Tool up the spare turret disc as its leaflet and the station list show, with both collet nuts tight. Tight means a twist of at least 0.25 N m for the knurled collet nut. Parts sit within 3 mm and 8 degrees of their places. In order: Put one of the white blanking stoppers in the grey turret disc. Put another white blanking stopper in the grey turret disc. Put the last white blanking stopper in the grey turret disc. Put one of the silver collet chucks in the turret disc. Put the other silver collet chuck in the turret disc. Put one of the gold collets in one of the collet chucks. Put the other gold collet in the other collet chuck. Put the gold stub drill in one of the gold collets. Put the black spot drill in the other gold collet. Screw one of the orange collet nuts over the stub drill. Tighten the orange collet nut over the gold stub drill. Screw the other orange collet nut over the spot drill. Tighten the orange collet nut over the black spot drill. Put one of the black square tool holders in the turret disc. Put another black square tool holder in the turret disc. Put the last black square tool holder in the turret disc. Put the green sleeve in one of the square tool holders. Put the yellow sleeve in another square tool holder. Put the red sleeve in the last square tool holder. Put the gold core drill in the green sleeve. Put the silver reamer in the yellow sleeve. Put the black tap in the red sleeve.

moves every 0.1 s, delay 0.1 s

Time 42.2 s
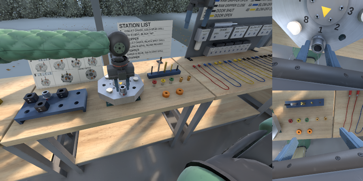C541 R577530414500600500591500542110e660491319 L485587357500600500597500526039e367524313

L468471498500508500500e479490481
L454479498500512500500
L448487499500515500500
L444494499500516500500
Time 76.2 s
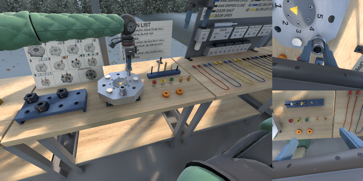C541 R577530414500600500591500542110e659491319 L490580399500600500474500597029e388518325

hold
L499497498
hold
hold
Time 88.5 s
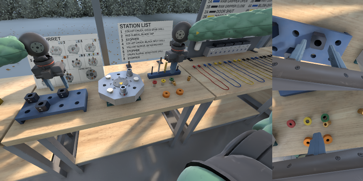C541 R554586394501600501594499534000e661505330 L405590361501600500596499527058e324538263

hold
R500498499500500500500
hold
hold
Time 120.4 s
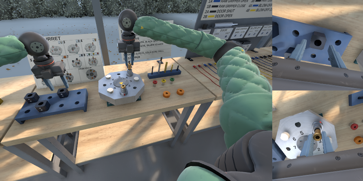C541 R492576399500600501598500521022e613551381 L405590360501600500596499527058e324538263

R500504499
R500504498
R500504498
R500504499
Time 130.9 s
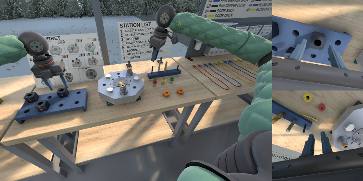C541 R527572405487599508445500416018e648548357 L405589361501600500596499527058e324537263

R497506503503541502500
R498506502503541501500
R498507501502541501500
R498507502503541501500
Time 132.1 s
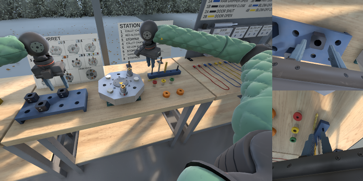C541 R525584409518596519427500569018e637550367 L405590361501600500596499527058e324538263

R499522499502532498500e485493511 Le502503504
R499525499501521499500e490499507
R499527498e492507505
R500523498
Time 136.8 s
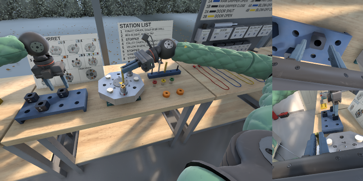C541 R486561357411530466465500594009e657559348 L405590361501600500596499527058e324538263

R500502498
R500500499
hold
R499499499
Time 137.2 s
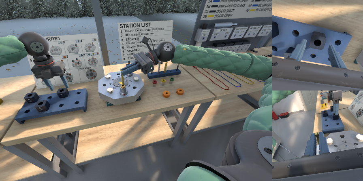C541 R486563357411529466464500593009e657559348 L405590361501600500596499527058e324538263

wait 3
R499499498
hold
R498500498
R499501498
R499502498
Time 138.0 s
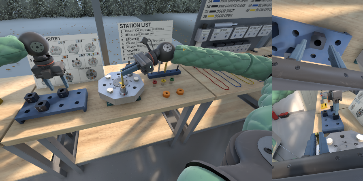C541 R485564357411529466464500593009e657560348 L405590361501600500596499527058e324538263

R500501498
R500501498
R500502499
R499503499
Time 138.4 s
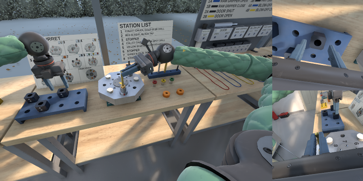C541 R485565356411529466464500593009e657560348 L405590361501600500596499527058e324538263

R499503499
R500504498
R500504498
R500504498
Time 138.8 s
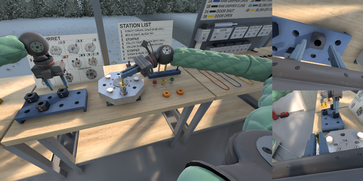C541 R485567356411529466464500593009e657560348 L405590361501600500596499527058e324538263

R499504499
R499504499
R499504499
R500504499
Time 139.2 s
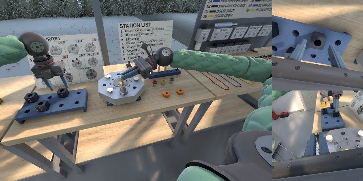C541 R485569357411529466464500593009e657561348 L405590361501600500596499527058e324538263

R500504499
R500503499
R499504498
R499504498
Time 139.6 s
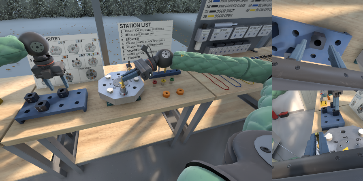C541 R485571357411529466464500593009e657562347 L405590361501600500596499527058e324538263

R499504499
R500503499
R500503499
R500503499
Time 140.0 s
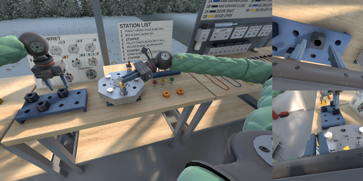C541 R485574357411529466464500593009e657562347 L405590361501600500596499527058e324538263

hold
R499499499
hold
hold
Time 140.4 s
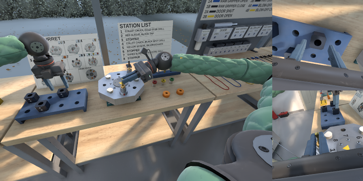C541 R485574357411529466464500593009e657563347 L405590361501600500596499527058e324538264

R500499498
hold
hold
R500499499500500500517
R500498499
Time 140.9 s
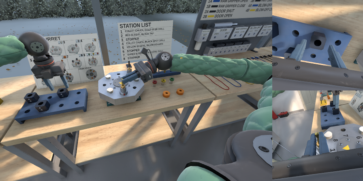C541 R485574357411529466464500593009e657563347 L405590361501600500596499527058e324538263

hold
hold
hold
R499498498
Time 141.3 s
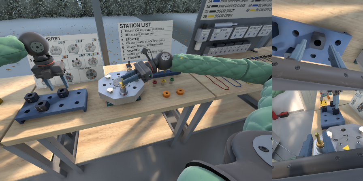C541 R486574357411529466464500593026e658563347 L405590361501600500596499527058e324538263

R500497498
R504494500
R510489502500499500500
R517482503502491496500
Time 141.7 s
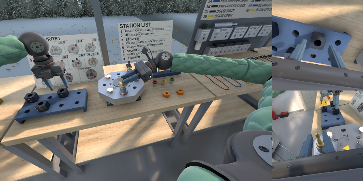C541 R486573357411529466464500593026e658562347 L405590361501600500596499527058e324538263

R524476503504481492500
R532475507507472490500
R540477512508466489500
R547484518510463489500
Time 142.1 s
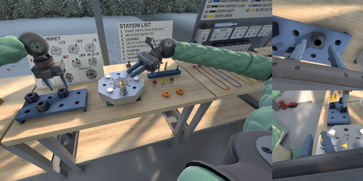C541 R496566359423539449444499583026e657560348 L405590361501600500596499527058e324538264

R552492523512461489500
R555500527514460491500
R554504529515460492500e473498525
R543505525513467495500e479497519
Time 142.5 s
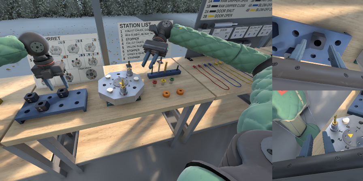C541 R516562368463557427410499545026e648559357 L405590361501600500596499527058e324538263

R526502515508479497500
R515501507505488498500
R511500505504491499500
R510500506504492499500
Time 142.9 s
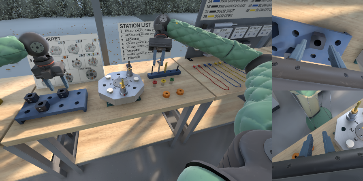C541 R529564376490568427401500513026e644558361 L405590361501600500596499527058e324538263

R510500506504492499500e493495506
R510500506504492500500e496483504
R510499506504492500500e499473501 Le502504505
R510499506504492500500e499469500
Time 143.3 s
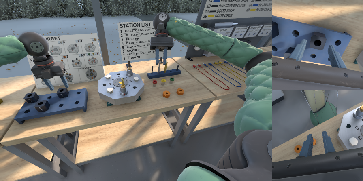C541 R533564379499571430400500501026e643554361 L405590361501600500596499527058e324538263

R511500506504492500500e498469500
R512501507504491500500e498468499
R513500508504491500500e498467498
R513499508504490501500e497468498
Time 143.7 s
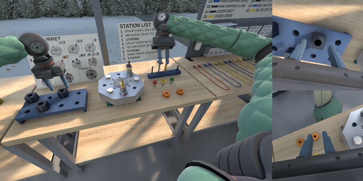C541 R538565382507575434401500489026e645542360 L405590361501600500596499527058e324538263

R513500508505490501500e497473498
R513500508505490501500e496475498
R513500509505490501500e496476498
R513500509505489501500e495479499
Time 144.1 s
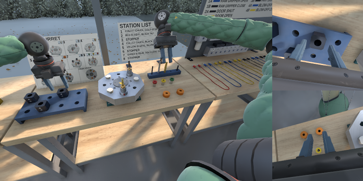C541 R543566386514578440403499476026e646530357 L405590361501600500596499527058e324538263

R515500511506487501500e495480499
R525502518508480503500e500480494
R535503526511473505500e505484490
R543504533512466508500e514499486
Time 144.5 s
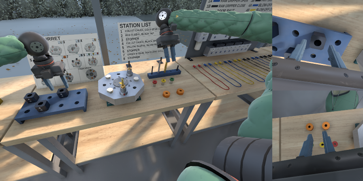C541 R551567392523583450410499457026e647522354 L405590361501600500596499527058e324538263

R544504536513463510500e519512484
R545506538512461512500
R543506538510461513500
R538512541508460515500
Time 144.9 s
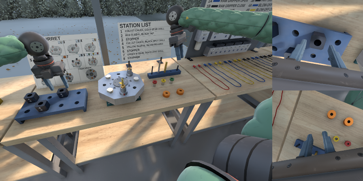C541 R568569407529593478441499419026e656525346 L405589361501600500596499527058e324538263

R529518543506460515500
R514525542504462515500e507513494
R501530539502464515500e499507503
R493527530501471513500e495502507
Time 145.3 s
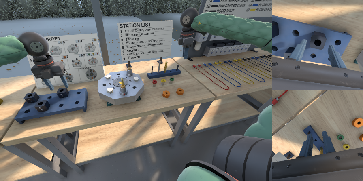C541 R580577424514599498494498400026e663535339 L404589361501600500596499527058e323538263

R492524521500478510500
R494517511500488506500
R497513503501495503500
R499508499501499501500
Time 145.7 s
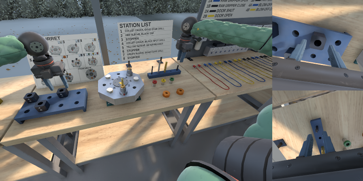C541 R578587434501600499526499403026e662536340 L404589361501600500596499527058e324538263

hold
R499499499
hold
hold
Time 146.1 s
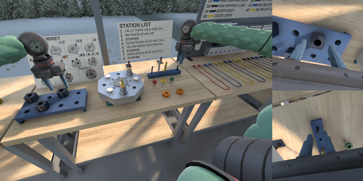C541 R578590434500600500527500404026e663537340 L404589361501600500596499527058e323538263

hold
R500498499500490500500
R500499499500479500500
R499500499500469500500
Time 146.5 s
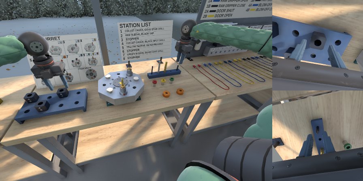C541 R578590434500600500535500406026e663537340 L404589361501600500596499527058e324538263

R499500498500463500500e495497506
R499499498500460500500
R500499499500460500500
R500501499500461500500
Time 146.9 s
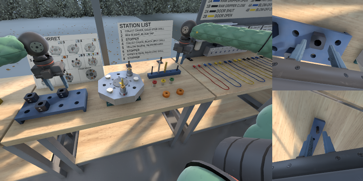C541 R577591434500600500577500436026e663538340 L404590361501600500596499527058e324538263

R500501499501460500500e496498505
R499501498501459500500
R499501498500459500500
R500502499500463500500
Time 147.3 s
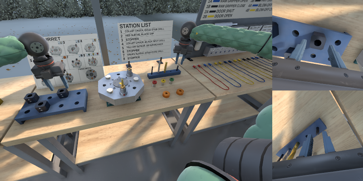C541 R577592434500600500599500489026e663539340 L404590361501600500596499527058e323538263

R500505499500467500500e495498506
R500513499500479500500e495499506
R499521498e495499506
R500516498
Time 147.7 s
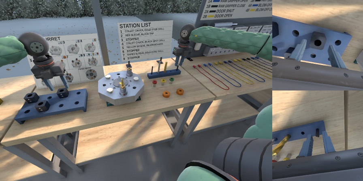C541 R577597434500600500596500527026e663539340 L404590361501600500596499527058e324538263

R500506499500500500474
hold
hold
R499498498
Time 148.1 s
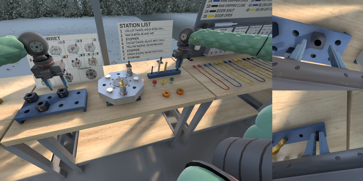C541 R577600434500600500596500527009e663539340 L404589361501600500596499527058e324538263

hold
hold
hold
R500484499
R499468499
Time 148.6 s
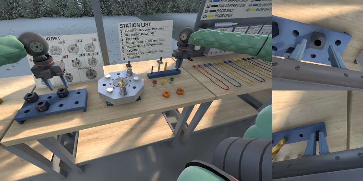C541 R577600434500600500596500527009e663539340 L404589361501600500596499527058e324538263

R493454496
R484452492
R472454488
R463459485e483479517
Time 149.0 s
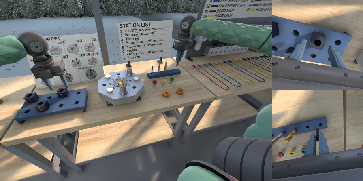C541 R573583432500600500596500527009e662537341 L404589361501600500596499527058e323538263

R457468482e480475518
R453473480
R452479479
R449480478
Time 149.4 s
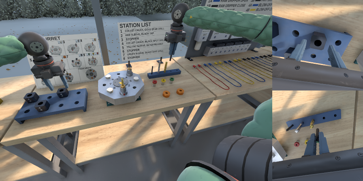C541 R556570425500600500596500527009e656528346 L404589361501600500596499527058e324538263

R450485478e472478522
R448486478e470477522
R448489478e469478522
R447491478e466480523
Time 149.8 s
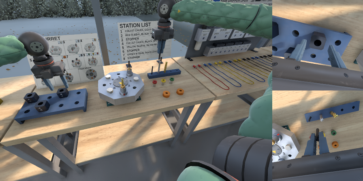C541 R535565417500600500596500527009e646520353 L405590361501600500596499527058e324538263

R448493478e464480523
R448495478e462482523
R448497477e460481522
R448501477
